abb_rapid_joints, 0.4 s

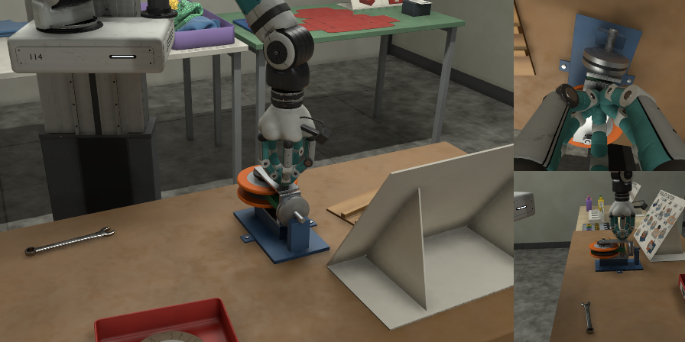R joints -54 46 93 0 41 161, 404 468 134, 0 0 -100, -30 -95 0, 2, tips 0 -9 145, 10 -2 145, 6 7 145, -5 7 146, -8 -3 145. Torso joints 861. Camera 1439 381 664, -89 3 -45, 3 100 1
MoveAbsJ [-53.6,46.1,92.7,0.0,40.9,161.3], vmax, fine, tool0;
g_MoveTo 1.6;
Set_thumb [0.0,-8.7,144.7];
Set_index [9.6,-2.3,145.0];
Set_middle [5.6,6.9,144.7];
Set_ring [-5.4,7.1,145.7];
Set_little [-8.2,-3.0,145.0];
Set_torso [861.2];

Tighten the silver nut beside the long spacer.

MoveAbsJ [-53.6,46.3,92.7,0.0,40.8,161.3], vmax, fine, tool0;
g_MoveTo 24.7;
Set_thumb [0.0,-20.1,146.5];
Set_index [19.0,-6.6,146.7];
Set_middle [11.7,15.9,146.5];
Set_ring [-12.3,17.9,146.1];
Set_little [-20.0,-6.4,146.4];
